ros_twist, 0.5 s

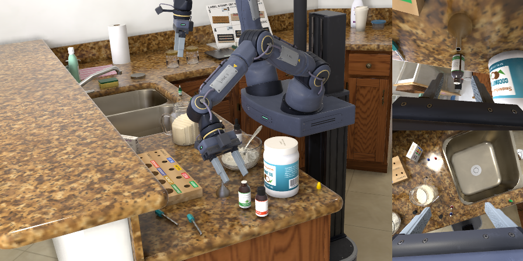R 472 -72 310, 17 -5 -98, -26 -97 0, 110. L 577 570 85, -12 70 -71, -99 -17 0, 56. Base. Camera 1144 1723 732, -35 -86 -37, -92 40 -7

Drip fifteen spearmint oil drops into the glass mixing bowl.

right_twist: {linear: {x: 0.000, y: 0.000, z: 0.000}, angular: {x: 0.00, y: 0.00, z: 0.00}}
right_gripper: {position: 0.110}
left_twist: {linear: {x: -0.009, y: 0.059, z: -0.059}, angular: {x: 0.00, y: 0.00, z: 0.00}}
left_gripper: {position: 0.056}
cmd_vel: {linear: {x: 0.000, y: 0.000}, angular: {z: 0.000}}
